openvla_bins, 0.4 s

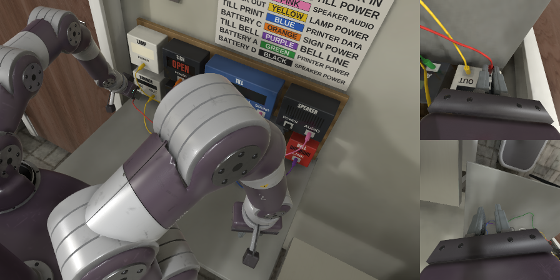R 88 208 726, -5 51 86, -100 -9 -1, 24. L -278 -170 1187, 22 14 96, -87 -41 26, 11. Base. Camera 896, 6 -63 -78

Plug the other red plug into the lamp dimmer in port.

128 128 128 128 128 128 65 129 122 132 128 128 128 0 128 128 128
